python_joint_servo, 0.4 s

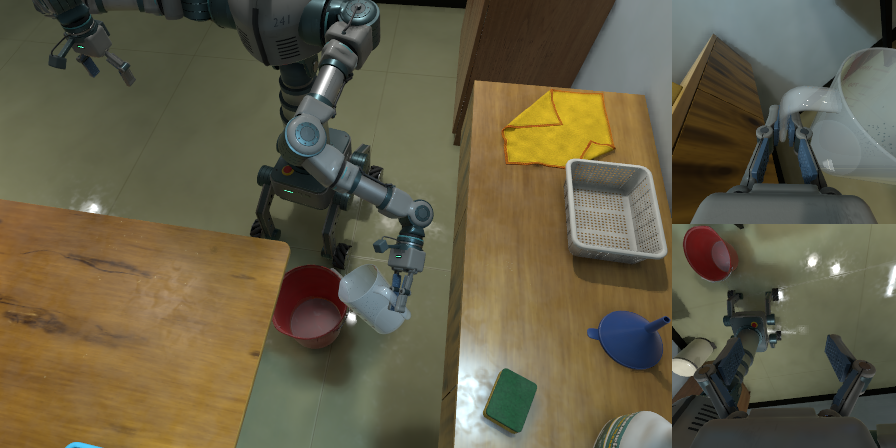R joints 115 61 -70 118 -66 115 -117, 395 -280 1026, 0 0 -100, 0 -100 0, 96. L joints 93 -7 119 97 -5 -79 20, 609 514 749, 93 10 -35, -17 -74 -65, 8. Torso joints 217. Base. Camera 965 563 1712, -46 -23 -86, -36 93 -6
right.servo_j([2.001, 1.066, -1.214, 2.054, -1.159, 2.009, -2.036])
right.gripper.move(0.096)
left.servo_j([1.617, -0.127, 2.073, 1.692, -0.096, -1.384, 0.341])
left.gripper.move(0.008)
torso.move(0.217)
base.move(0.000, 0.000, 0.000)

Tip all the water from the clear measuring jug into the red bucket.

right.servo_j([2.002, 1.066, -1.213, 2.054, -1.157, 2.010, -2.035])
left.servo_j([1.878, -0.066, 1.987, 1.777, -0.448, -1.393, 0.721])
left.gripper.move(0.000)
